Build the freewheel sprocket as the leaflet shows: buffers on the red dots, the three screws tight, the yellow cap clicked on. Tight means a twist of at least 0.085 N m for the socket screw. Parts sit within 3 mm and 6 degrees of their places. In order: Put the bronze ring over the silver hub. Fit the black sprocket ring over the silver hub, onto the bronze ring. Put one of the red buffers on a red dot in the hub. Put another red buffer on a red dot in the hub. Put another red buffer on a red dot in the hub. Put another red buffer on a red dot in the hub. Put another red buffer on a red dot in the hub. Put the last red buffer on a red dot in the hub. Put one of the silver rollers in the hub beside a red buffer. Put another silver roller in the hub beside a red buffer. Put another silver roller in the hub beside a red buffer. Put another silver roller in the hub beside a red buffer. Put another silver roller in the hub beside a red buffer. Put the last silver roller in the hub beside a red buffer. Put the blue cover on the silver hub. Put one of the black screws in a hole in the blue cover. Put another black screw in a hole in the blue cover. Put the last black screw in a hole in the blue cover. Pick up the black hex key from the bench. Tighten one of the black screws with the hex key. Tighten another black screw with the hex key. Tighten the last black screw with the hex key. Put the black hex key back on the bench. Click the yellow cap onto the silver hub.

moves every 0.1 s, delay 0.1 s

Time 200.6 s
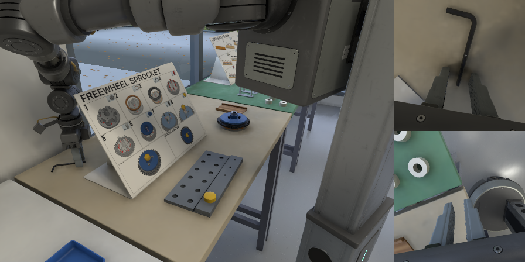C527 R608598532500600500578500437015e661498534 L407618427500600500477500597029e422509382

hold
hold
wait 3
L500487500
L500474501e497481497
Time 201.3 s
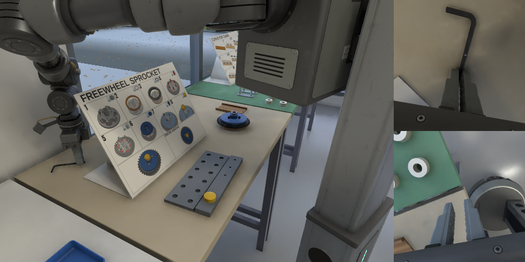C527 R608598532500600500578500437015e661498534 L407618427500600501477499597004e422509381

L502460506501502500500
L507454509501505499500
L512448516502509498500
L515445521503512498500
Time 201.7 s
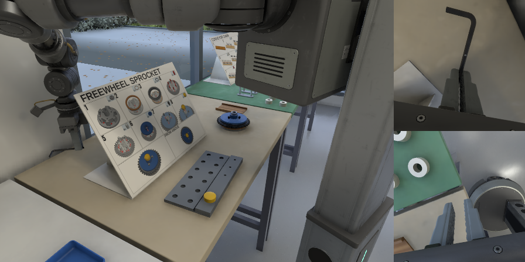C527 R608598532500600500578500437015e661498534 L408605429500600502479498598004e421501379

L517444525504513498500
L518443525504514498500
L519443525504514498500e504467506
L519443524504514498500e505466506
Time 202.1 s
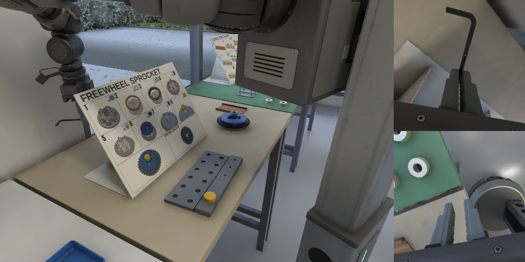C527 R608598532500600500578500437015e661498534 L415581439503600507498493600004e421490378

L521444523504515498500e506467506
L524445522505515498500
L527446519506516499500
L530446517507517500500
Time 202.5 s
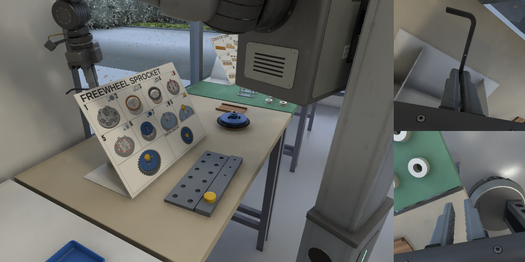C527 R608598532500600500578500437015e661498534 L423560447507599512517487598004e423477380

L532447515507518500500
L535448513507519499500
L537452511507520499500e508475496
L540456509508520500500e508477495
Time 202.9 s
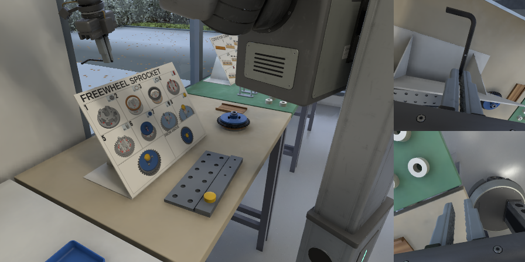C527 R608598532500600500578500437015e661498534 L436540453511598519540478589004e425468379

L541463506508520501500e507481494
L542468504509520501500e505486493
L542473502509520501500
L542477501509519501500
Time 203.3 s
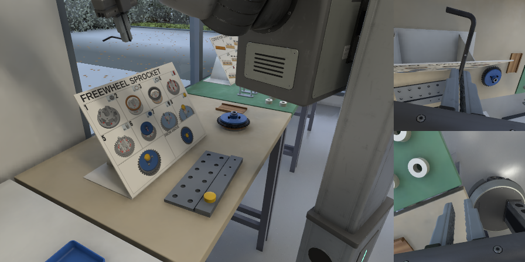C527 R608598532500600500578500437015e661498534 L451526456515595526562470573004e428460377

L543484500509519502500
L543489501509519502500
L543495501510519503500
R498499499499501500510 L543500501511519503500
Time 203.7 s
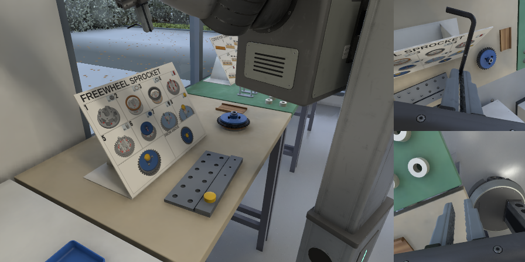C527 R608598532500600500578500437015e661498534 L468520456519592533579465551004e429457375

R489495495496506499500 L543506500511519503500e501501506
R477490489493512499500 L543510501510519503500
R462483483488520498500 L541516503510518504500
R452479478484525497500 L540521505511518504500
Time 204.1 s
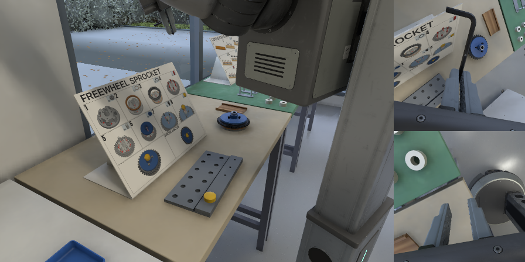C527 R603595530501600494571496430025e657498536 L484522456524588540590464525004e430457378

R446476476482528497500 L539528508512517505500
R445476475482529497500e460490513 L538533510512517505500
R447476476482528497500e465493509 L536537512511516505500e505519545
R449477477483527497500e470496507 L535538513511516505500e513503543
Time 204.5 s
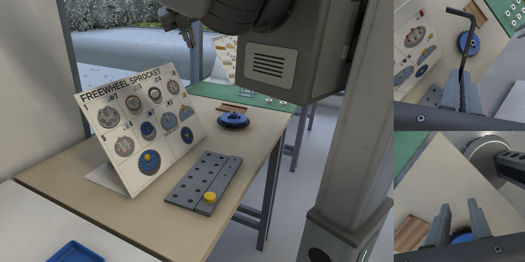C527 R583587521499596472541475412025e641495542 L499533460528584547595469499004e430462390

R449477477483527497500 L532542516511515506500e516506547
R447476477482528498500 L529546519511515507500e513526549
R444474476481530498500 L527551522511514507500e507553548
R442474477481530497500 L523553525511513506500e504567539
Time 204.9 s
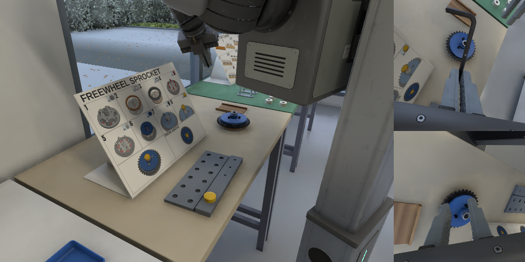C527 R563578512489588453507454412025e630494544 L511550466532579552595479475004e434467409

R441474477482530497500 L520554527511511506500e504574529
R441474477482529497500 L518554527510511506500e504576520
R450480479484525498500 L518553526510511506500e506576511
R462489482488519499500 L517550525509510506500e506570505
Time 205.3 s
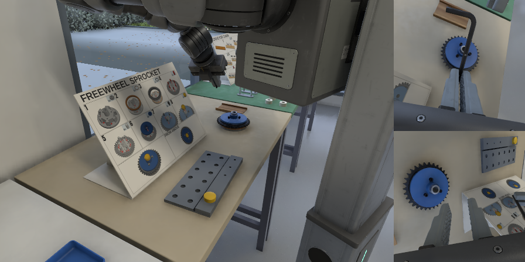C527 R544569504474577442477437426025e623497545 L518567475534575557591488461004e436493421

R476502486493512500500 L514543521508508505500e509557502
R485511488 L510531516506506503500
R493512492 L505518509
L501508504501501501500
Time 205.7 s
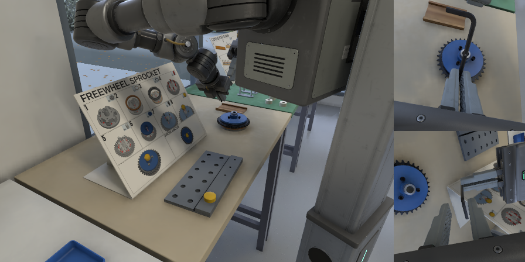C527 R532569497464571439463430439025e619503545 L525584484537571560586499449004e439515423

hold
hold
hold
hold
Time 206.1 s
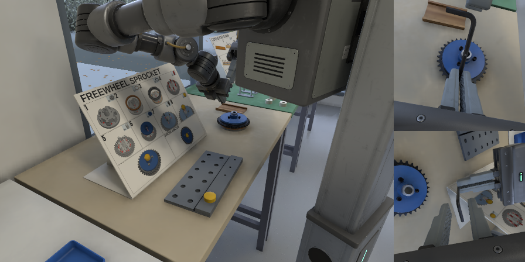C527 R532570497464571439464429439025e618504545 L525585484536571560586500449004e440517423

R497506495
R495512490
R494516486499500500500
R494516486
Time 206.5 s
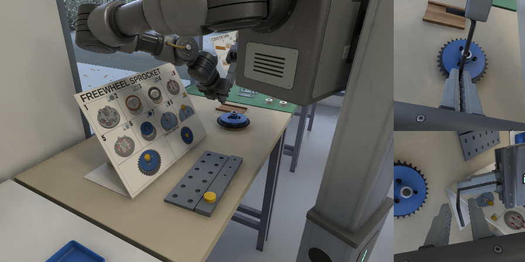C527 R531572495464571439464429439025e617505545 L525585484536571560586500449004e440517423

R493515487
R493513488 L500500500
R494511490
R495509491
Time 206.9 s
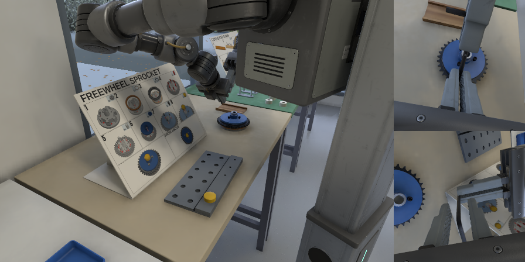C527 R528577490464570439464429440025e613510544 L525585484536571560586500449004e440517423

R497506494
hold
hold
R501500500500500500475
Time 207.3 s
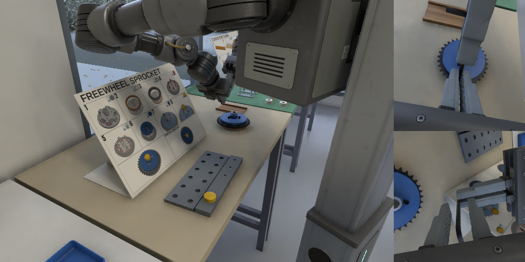C527 R527580488464570439464429440025e611512544 L525585484536571560586500449004e440517423

hold
hold
hold
hold
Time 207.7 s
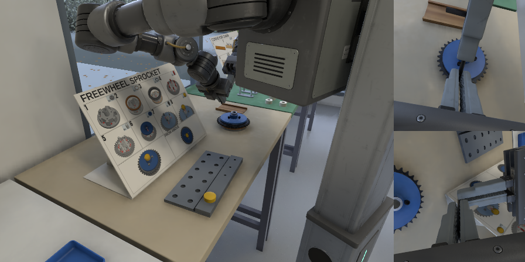C527 R527580488464570439464429440004e611512544 L525585484536571560586500449004e440517423

hold
L500500500501500500520
hold
hold
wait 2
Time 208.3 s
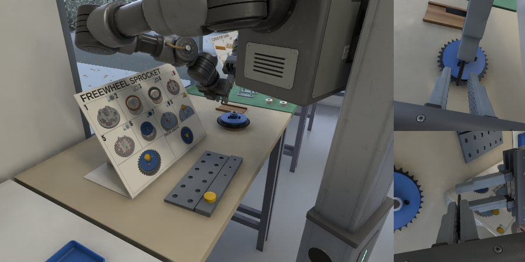C527 R527580488464570439464429440004e611512544 L525585484536571561586500449025e440517423

hold
R501500500502494502500 L498495497
R502502500506482505500 L495487491
R504503500512467509500 L489481483
R506505501517454512500e456472497 L483482473
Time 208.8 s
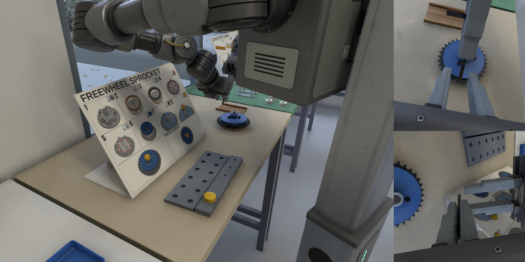C527 R528580488467571438471430435004e609511544 L524583483536571561586500449024e439516422

R507506502520446514500e446464494 L477490466
R508507504521442515500e444460490 L474502462
R507507505521441516500 L477510466
R507507507521441516500 L483512475
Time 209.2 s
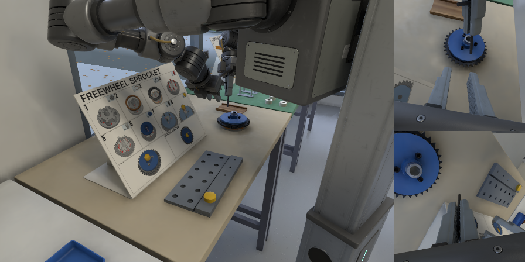C527 R531583489497584446541452423004e591499542 L515580470536571561586500449024e431513410

R506506508521441516500 L491507485
R506506510521440516500 L496504494
R504506510521442516500
R502505509520445515500
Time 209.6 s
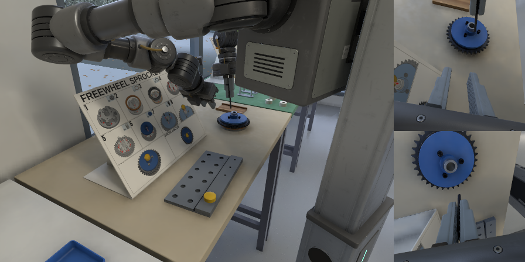C527 R533586492509596474594483470004e575487535 L511583464536571561586500449024e427517399

R501504507517453513500
R500502504513465510500
R499501502508478506500
R500500502503490503500e496495496
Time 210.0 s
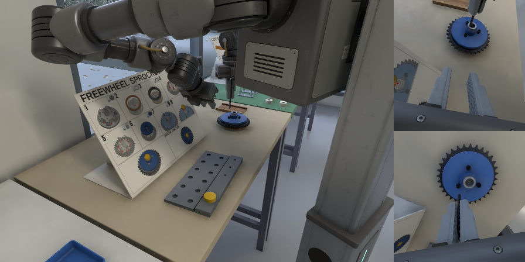C527 R533587495501600499597500524004e568481531 L511583464536571561586500449024e427518398

hold
R500500500500500500500
hold
hold
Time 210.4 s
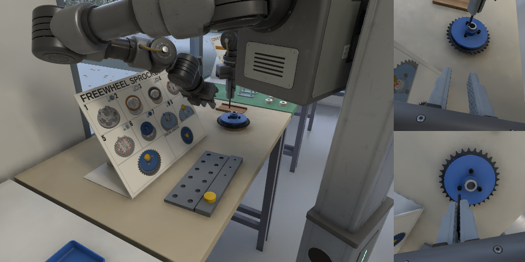C527 R533587495500600500596500529004e567480530 L511583464536571561586500449024e427518398

R500508499
R501516499
R501521499
R500517499
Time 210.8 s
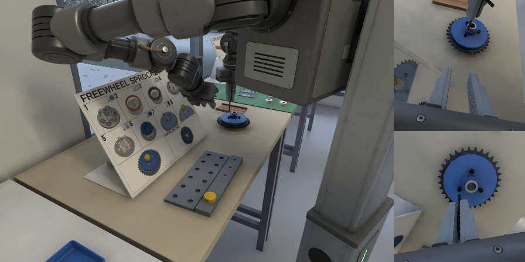C527 R533591495500600500596500529004e566482530 L511583464536571561586500449024e427518398

R500512499
R500507499500501501500
R501506500500503501500
R501506500500505500500
